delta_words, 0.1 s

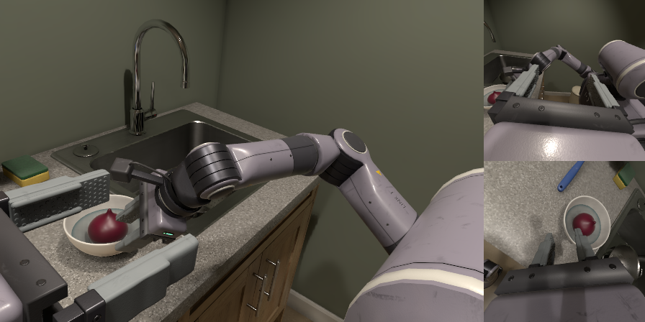R -137 403 453, -62 76 21, -22 -43 88, 40. L -60 178 213, 64 7 77, 77 2 -64, 94. Camera 1428, 6 48 87, 99 -13 0

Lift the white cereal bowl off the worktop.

R left 1 down 2 tipaway 0 L right 0
